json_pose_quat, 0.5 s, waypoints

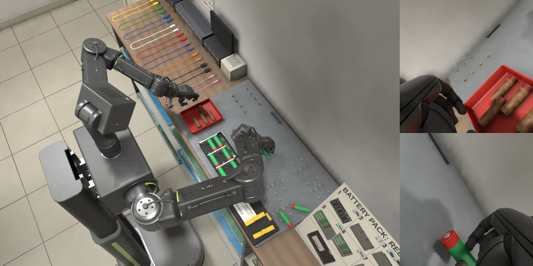R 593 -92 53, 0 -30 -96, 100 1 -1, 7, tips 15 25 91, 15 51 92, 5 37 53, -8 36 47, -18 35 43. L 430 271 101, 10 -1 -99, -99 10 -10, 13, tips 14 -21 90, 14 -57 92, 5 -36 62, -9 -34 55, -18 -32 50. Base. Camera 103 -617 1370, 19 49 -85, 88 -47 -7
{"right": {"position": [0.593, -0.092, 0.053], "rotation": [0.105, 0.694, 0.704, -0.107], "gripper": 0.007, "thumb": [0.015, 0.025, 0.091], "index": [0.015, 0.051, 0.092], "middle": [0.005, 0.037, 0.053], "ring": [-0.008, 0.036, 0.047], "little": [-0.018, 0.035, 0.043]}, "left": {"position": [0.430, 0.271, 0.101], "rotation": [0.034, -0.671, 0.739, -0.039], "gripper": 0.013, "thumb": [0.014, -0.021, 0.090], "index": [0.014, -0.057, 0.092], "middle": [0.005, -0.036, 0.062], "ring": [-0.009, -0.034, 0.055], "little": [-0.018, -0.032, 0.050]}, "base": [0.000, 0.000, 0.000]}

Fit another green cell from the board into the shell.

{"right": {"position": [0.559, -0.064, 0.082], "rotation": [0.115, 0.478, 0.863, -0.117], "gripper": 0.000, "thumb": [0.015, 0.031, 0.088], "index": [0.016, 0.045, 0.089]}, "left": {"position": [0.430, 0.272, 0.101], "gripper": 0.012, "thumb": [0.014, -0.022, 0.090]}}
